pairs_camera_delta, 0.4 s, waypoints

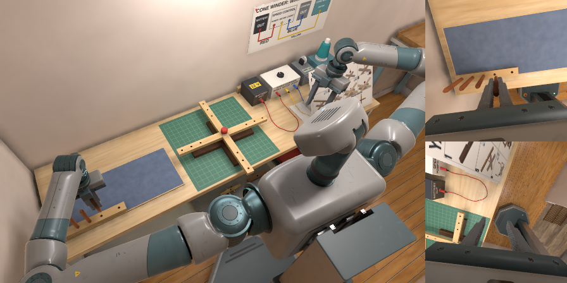R 427 -143 1190, -14 67 73, 64 62 -45, 60. L -424 230 1044, -3 60 80, 86 -39 32, 13. Base. Camera 1101, 3 -60 -80

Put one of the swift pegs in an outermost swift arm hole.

R: position x=+0 y=+0 z=+0 rotation rx=+0.0 ry=+0.0 rz=+0.0 | L: position x=+137 y=-107 z=+11 rotation rx=-0.2 ry=+0.1 rz=+0.0 grip=-12 | base forward=+0 left=+0 turn_left=+0.0
